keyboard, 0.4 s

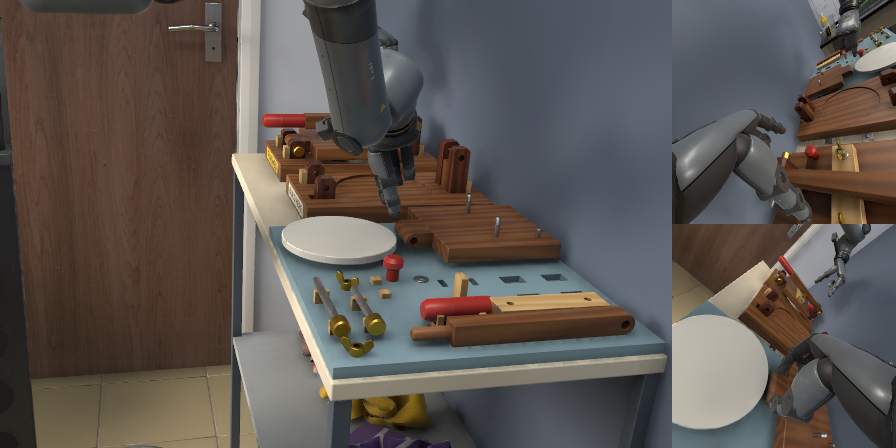R 103 350 1071, 24 97 6, -2 -6 100, 19, tips 17 22 123, 26 71 125, 6 44 75, -13 40 67. L 98 267 1584, 16 98 -14, -72 21 66, 71, tips 17 13 122, 29 -106 124, 6 -44 75, -13 -40 67. Base. Camera 1246, 2 34 94, 100 -6 0

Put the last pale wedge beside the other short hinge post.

R> d47 f9 s91 q1
